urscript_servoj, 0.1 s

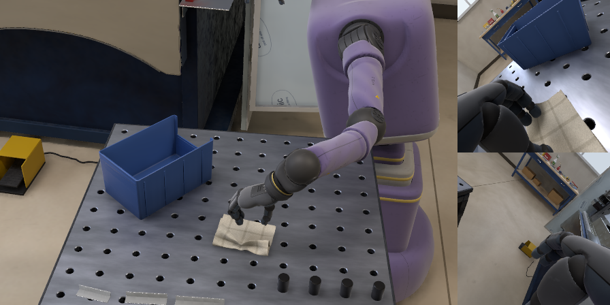R joints 125 3 -68 111 81 -115 103, 412 36 1049, 0 0 -100, 100 0 0, 83, tips 17 -11 104, 26 92 107, 7 92 107. L joints -24 76 70 48 92 -83 -53, 328 799 864, -1 -3 -100, -100 -2 1, 37, tips 17 -14 105, 26 -67 106, 7 -67 106. Torso joints 181. Camera 217 1809 1815, 13 -79 -60, -98 -18 2
servoj([2.1800, 0.0541, -1.1816, 1.9393, 1.4125, -2.0144, 1.7918]) # right
rq_move(0) # right
set_thumb([0.017, -0.011, 0.104]) # right
set_index([0.026, 0.092, 0.107]) # right
set_middle([0.007, 0.092, 0.107]) # right
servoj([-0.4228, 1.3343, 1.2145, 0.8379, 1.6046, -1.4526, -0.9288]) # left
rq_move(140) # left
set_thumb([0.017, -0.014, 0.105]) # left
set_index([0.026, -0.067, 0.106]) # left
set_middle([0.007, -0.067, 0.106]) # left
set_torso([0.181])

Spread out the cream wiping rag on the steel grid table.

servoj([-0.3809, 1.3559, 1.0730, 0.7801, 1.7187, -1.4066, -1.0476]) # left
set_index([0.026, -0.066, 0.106]) # left
set_middle([0.007, -0.067, 0.107]) # left
